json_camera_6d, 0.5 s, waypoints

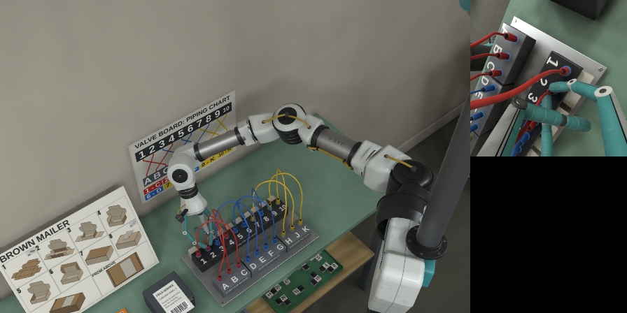R -89 287 1749, 25 85 47, -55 -27 79, 35, tips 0 53 155, 9 2 197, -9 2 197. Base. Camera 1565, -2 -67 -74
{"arm": {"position": [-0.089, 0.287, 1.749], "rotation": [-0.798, 0.455, -0.394, -0.547, -0.273, 0.792], "gripper": 0.035, "thumb": [0.000, 0.053, 0.155], "index": [0.009, 0.002, 0.197], "middle": [-0.009, 0.002, 0.197]}, "base": [0.000, 0.000, 0.000]}

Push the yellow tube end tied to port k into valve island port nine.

{"arm": {"position": [-0.088, 0.286, 1.746], "rotation": [-0.798, 0.456, -0.394, -0.548, -0.274, 0.791], "gripper": 0.036, "thumb": [0.000, 0.053, 0.155], "index": [0.003, 0.008, 0.198], "middle": [-0.001, 0.011, 0.199]}, "base": [0.000, 0.000, 0.000]}
